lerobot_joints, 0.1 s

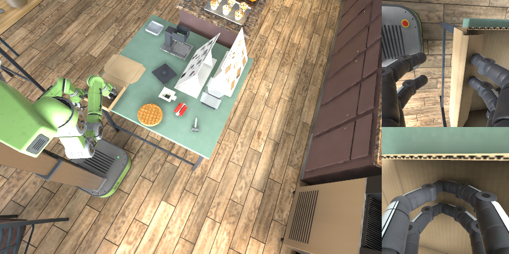R joints -31 -22 57 66 140 103 -2, 470 -2 774, 30 2 -95, -96 0 -30, 0, tips 18 -7 146, 18 2 144, -18 0 143, -18 -8 146. L joints -27 -35 32 118 122 139 -28, 316 99 810, 15 1 -99, 99 1 15, 59, tips 18 41 147, 18 -34 146, -18 -34 146, -18 43 146. Torso joints 679. Base. Camera -22 -723 2064, 38 7 -92, 43 -89 11
{"right_j1.pos": -31.1, "right_j2.pos": -21.6, "right_j3.pos": 56.8, "right_j4.pos": 65.6, "right_j5.pos": 139.8, "right_j6.pos": 103.3, "right_j7.pos": -2.1, "right_grip.pos": 0, "right_thumb_x.pos": 18.5, "right_thumb_y.pos": -7.0, "right_thumb_z.pos": 146.3, "right_index_x.pos": 18.4, "right_index_y.pos": 1.8, "right_index_z.pos": 143.8, "right_middle_x.pos": -18.4, "right_middle_y.pos": 0.4, "right_middle_z.pos": 143.1, "right_ring_x.pos": -18.4, "right_ring_y.pos": -8.0, "right_ring_z.pos": 146.3, "left_j1.pos": -26.7, "left_j2.pos": -34.5, "left_j3.pos": 32.2, "left_j4.pos": 118.2, "left_j5.pos": 122.1, "left_j6.pos": 139.2, "left_j7.pos": -27.7, "left_grip.pos": 47, "left_thumb_x.pos": 18.5, "left_thumb_y.pos": 41.5, "left_thumb_z.pos": 146.7, "left_index_x.pos": 18.4, "left_index_y.pos": -33.5, "left_index_z.pos": 146.1, "left_middle_x.pos": -18.4, "left_middle_y.pos": -33.8, "left_middle_z.pos": 145.8, "left_ring_x.pos": -18.4, "left_ring_y.pos": 42.7, "left_ring_z.pos": 146.3, "t1.pos": 678.8, "forward.pos": 0.0, "left.pos": 0.0, "turn_left.pos": 0.0}

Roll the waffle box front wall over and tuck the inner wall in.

{"right_j1.pos": -30.8, "right_j2.pos": -20.5, "right_j3.pos": 55.4, "right_j4.pos": 63.9, "right_j5.pos": 140.5, "right_j6.pos": 102.5, "right_j7.pos": -1.8, "right_grip.pos": 0, "right_thumb_x.pos": 18.4, "right_thumb_y.pos": 19.8, "right_thumb_z.pos": 130.0, "right_index_x.pos": 18.4, "right_index_y.pos": -28.4, "right_index_z.pos": 123.5, "right_middle_x.pos": -18.4, "right_middle_y.pos": -28.2, "right_middle_z.pos": 123.0, "right_ring_x.pos": -18.4, "right_ring_y.pos": 30.2, "right_ring_z.pos": 120.8, "left_j1.pos": -26.2, "left_j2.pos": -34.2, "left_j3.pos": 31.9, "left_j4.pos": 117.4, "left_j5.pos": 122.7, "left_j6.pos": 139.3, "left_j7.pos": -28.0, "left_grip.pos": 30, "left_thumb_x.pos": 18.5, "left_thumb_y.pos": 33.7, "left_thumb_z.pos": 145.7, "left_index_x.pos": 18.4, "left_index_y.pos": -27.3, "left_index_z.pos": 145.8, "left_middle_x.pos": -18.4, "left_middle_y.pos": -27.6, "left_middle_z.pos": 145.5, "left_ring_x.pos": -18.4, "left_ring_y.pos": 34.5, "left_ring_z.pos": 146.2, "t1.pos": 677.6, "forward.pos": 0.0, "left.pos": 0.1, "turn_left.pos": 0.0}
